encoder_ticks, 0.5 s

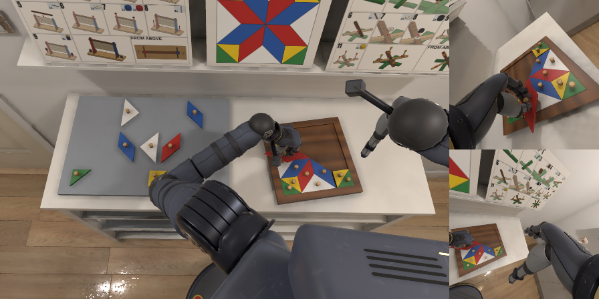R joints 116 5 -84 104 -99 98 -83, 433 86 465, 0 0 -100, 100 0 0, 96, tips 15 -12 123, 21 106 124, 4 106 125, -13 107 122, -28 104 102. L joints -1 34 -7 110 47 -68 -20, 457 255 73, -1 0 -100, -80 59 1, 7, tips 15 -35 125, 24 -57 125, 6 -56 126, -10 -40 63, -21 -39 57. Torso joints 833. Base. Camera -24 141 1057, 33 25 -91, 65 -76 3
3369,2110,1096,3230,917,3160,1105,96,15,-12,123,21,106,124,4,106,125,-13,107,122,-28,104,102,2041,2433,1970,3303,2579,1274,1816,7,15,-35,125,24,-57,125,6,-56,126,-10,-40,63,-21,-39,57,833,0,0,2048

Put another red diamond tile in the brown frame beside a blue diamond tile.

3369,2110,1097,3230,918,3160,1105,96,15,-12,123,21,106,124,4,106,125,-13,107,122,-28,104,102,2259,2321,1812,3137,2564,1242,1746,0,15,-38,124,23,-55,125,6,-55,125,-10,-40,63,-21,-39,58,833,0,0,2048
